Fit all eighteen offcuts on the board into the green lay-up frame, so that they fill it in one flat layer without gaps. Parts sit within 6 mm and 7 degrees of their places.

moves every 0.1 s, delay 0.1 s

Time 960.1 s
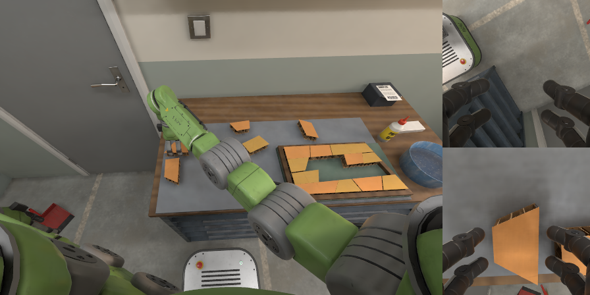C556 R453664361500600500501500400064t518460647i518540647m482540646r482460646e501595301 L365648274500600500411500545056t518536646i518464646m482464647r482537647e432613247 E497556

Rt500501500i500499500m500499500r500501500
Ri500501500m500501500r500499500
Rt500499501
Rt500503500i500497500m500497500r500503500
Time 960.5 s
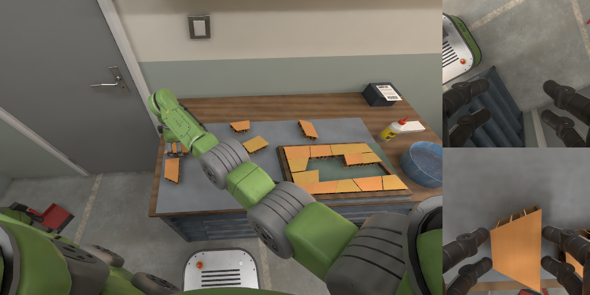C556 R453666361500600500501500400057t518463646i518536646m482536646r482464646e501596301 L365648274500600500411500545056t518536646i518464646m482464647r482537647e432613247 E497556

Rt500505500i500495500m500495500r500505500
R501500499t500505500
Rt500505500i500495500m500500501r500500501
Rt500502500m500496500r500504500
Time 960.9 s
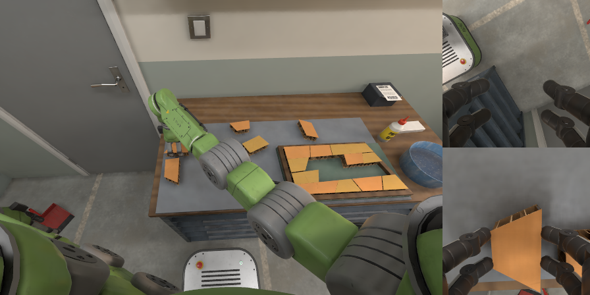C556 R453667361500600500501500400050t518467647i518533647m482534647r482466647e501596301 L365648274500600500411500545056t518536647i518464646m482464647r482537647e432613247 E497556

Rt500505498i500490498m500489498r500510498
Rt500509498i500485497m500484497r500515497
Ri500486497
Rm500486497
hold
Rr500514497
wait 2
R502493498
R502485498
R501472499
